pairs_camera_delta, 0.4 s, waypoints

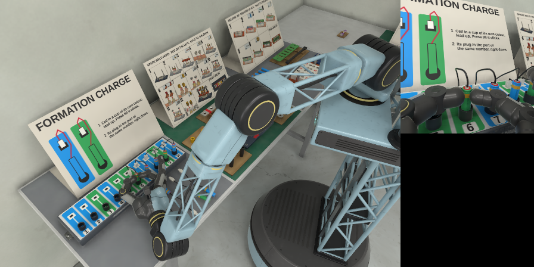R -218 145 1045, -48 -62 62, 88 -35 33, 6, tips 0 -16 158, 30 94 176, 0 13 161, -30 94 176. Base. Camera 915, 1 -71 -70

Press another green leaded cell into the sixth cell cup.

position x=+0 y=-1 z=-2 rotation rx=-0.1 ry=+0.0 rz=-0.1 grip=-6 thumb thumb_x=+0 thumb_y=+12 thumb_z=-8 index index_x=+0 index_y=+1 index_z=+0 middle middle_x=+0 middle_y=-21 middle_z=-14 ring ring_x=+0 ring_y=+0 ring_z=+0
